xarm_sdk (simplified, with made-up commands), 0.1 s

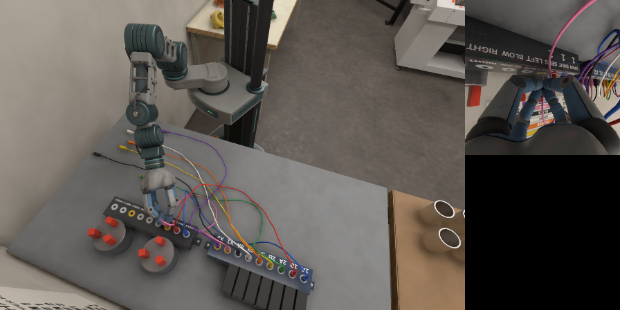R 628 349 87, 46 68 -57, -33 73 60, 7, tips 0 -12 157, 13 0 158, 0 14 158, -14 0 158. Base. Camera 672 662 806, -42 -36 -83, -67 74 2
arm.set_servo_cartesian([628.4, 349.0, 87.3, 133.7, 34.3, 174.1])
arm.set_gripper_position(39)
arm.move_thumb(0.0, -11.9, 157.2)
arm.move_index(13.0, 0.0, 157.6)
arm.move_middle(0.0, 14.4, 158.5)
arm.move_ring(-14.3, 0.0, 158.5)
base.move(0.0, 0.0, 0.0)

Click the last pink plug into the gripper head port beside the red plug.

arm.set_servo_cartesian([629.5, 348.3, 84.2, 133.3, 36.1, 173.8])
arm.set_gripper_position(0)
arm.move_thumb(0.0, -11.8, 157.2)
arm.move_index(12.2, 0.0, 157.2)
arm.move_middle(0.0, -15.2, 138.5)
arm.move_ring(14.2, 0.0, 140.0)
base.move(-0.1, 0.0, 0.0)
